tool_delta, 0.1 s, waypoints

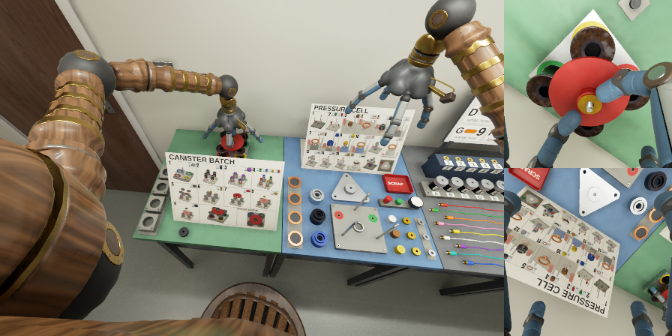R 424 485 538, 0 100 0, -95 0 31, 195, tips 0 -110 179, 109 0 179, 0 109 179, -109 0 179. L -91 769 697, 0 100 0, -10 0 -100, 33, tips 0 27 162, 132 0 169, 0 -26 162, -133 0 168. Base. Camera 1720, 0 82 57, 100 0 0

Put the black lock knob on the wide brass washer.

R500500499500500500500t500500500i500500500m500500500r500500500 L500500500500500500503t500502500i513500490m500498500r487500490 B500500500
